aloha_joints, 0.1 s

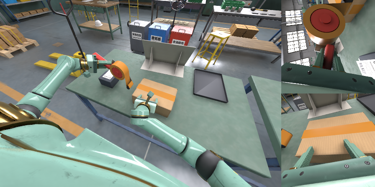R joints 41 -6 -79 89 6 -101 105, 461 133 879, 85 13 -51, 15 -99 0, 90. L joints 3 53 17 93 130 -64 -155, 513 434 1002, 74 -60 -29, 0 44 -90, 22. Torso joints 329. Base. Head 25 52. Camera 136 32 1358, 56 26 -79, 43 -90 0
[0.052, 0.926, 0.298, 1.618, 2.267, -1.115, -2.709, 0.20, 0.716, -0.113, -1.385, 1.558, 0.113, -1.755, 1.826, 0.82, 0.329, 0.000, 0.000, 0.000, 0.444, 0.907]

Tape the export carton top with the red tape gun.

[0.187, 0.851, 0.175, 1.501, 2.227, -1.115, -2.771, 0.11, 0.716, -0.111, -1.384, 1.546, 0.128, -1.745, 1.821, 0.82, 0.328, 0.000, 0.000, 0.000, 0.443, 0.907]
